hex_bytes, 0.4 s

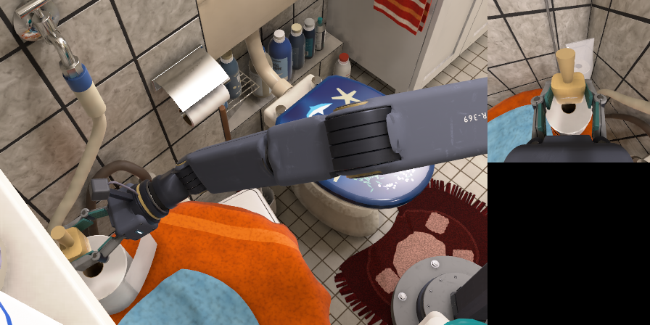R -325 724 277, -87 34 -35, -37 0 93, 51. Camera 1183, -7 86 50, 100 8 0

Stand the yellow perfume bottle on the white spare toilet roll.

79080183A800800800907
